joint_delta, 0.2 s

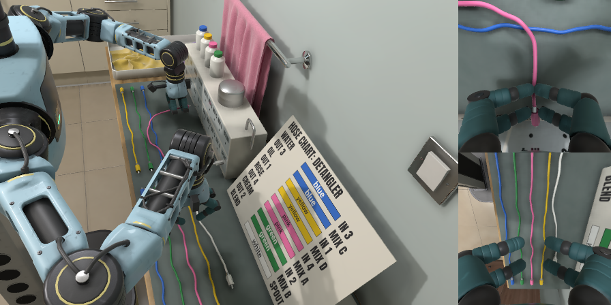R joints 77 76 -79 131 86 -90 54, 365 -266 906, 0 0 -100, 100 0 0, 24, tips 19 -20 109, 19 20 109, -19 20 109, -19 -20 109. L joints 57 54 -68 106 68 -89 -42, 461 231 823, 4 0 -100, 1 100 0, 0, tips 19 6 110, 19 -8 110, -19 -12 109, -19 13 109. Torso joints 655. Base. Camera 224 -723 1590, 31 65 -69, 93 -34 10

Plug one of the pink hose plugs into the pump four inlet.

R500495501503501499509500t500500500i500501499m500500500r500499499 L502488497484499508463500t500496497i500506496m500504498r500496498 B500500500
